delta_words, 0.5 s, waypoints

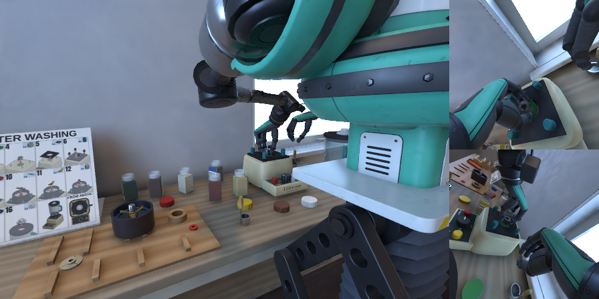R 305 193 942, -26 96 2, -96 -26 6, 10, tips 15 35 124, 21 59 125, 4 60 125, -12 60 122, -27 62 109. L 168 222 867, -1 100 -1, 56 0 -83, 21, tips 16 -28 124, 23 -64 125, 6 -64 125, -10 -42 56, -22 -42 51. Base. Camera 343, -1 24 97, 100 3 0

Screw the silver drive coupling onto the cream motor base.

R right 0 open 1t500500500i500500501m500500500r500500500l500500500 L left 1 near 1 cw 16 close 14t502468487i498516494m500515493r500501501l500500500 B500500500
